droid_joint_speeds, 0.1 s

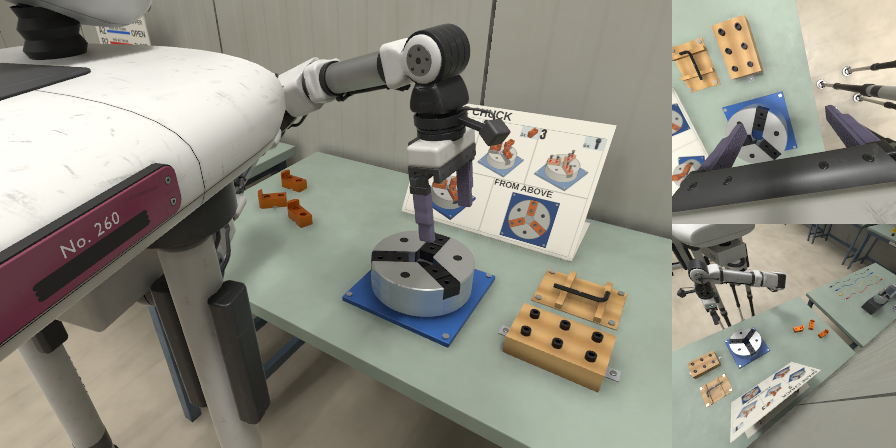R joints -8 108 60 115 61 98 -9, 443 -332 1120, -5 -15 -99, -96 29 0, 110. Torso joints 608. Base. Camera -150 -406 1463, 79 33 -52, 36 -93 -4

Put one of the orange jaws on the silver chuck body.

[-0.69, -0.37, -0.12, 0.35, 0.09, -0.02, 0.14, 0.06, 0.000, 0.000, 0.000, 0.00]
